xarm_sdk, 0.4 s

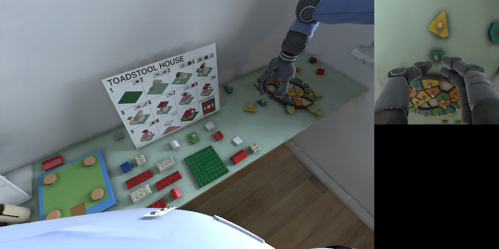R 765 -231 65, 0 0 -100, 70 72 0, 19, tips 0 -21 176, 15 20 178, -15 19 178. Base. Camera 128 11 613, 56 13 -82, 22 -97 -1
arm.set_servo_cartesian([765.3, -230.6, 64.7, -179.8, -0.1, 135.8])
arm.set_gripper_position(103)
arm.move_thumb(0.0, -21.3, 176.3)
arm.move_index(15.2, 20.2, 178.2)
arm.move_middle(-15.2, 19.2, 177.9)
base.move(0.0, 0.0, 0.0)

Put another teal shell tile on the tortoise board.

arm.set_servo_cartesian([764.8, -230.7, 58.7, -179.8, -0.2, 135.9])
arm.set_gripper_position(104)
arm.move_index(15.2, 20.1, 178.5)
arm.move_middle(-15.2, 19.5, 178.0)
base.move(-0.1, 0.1, 0.0)
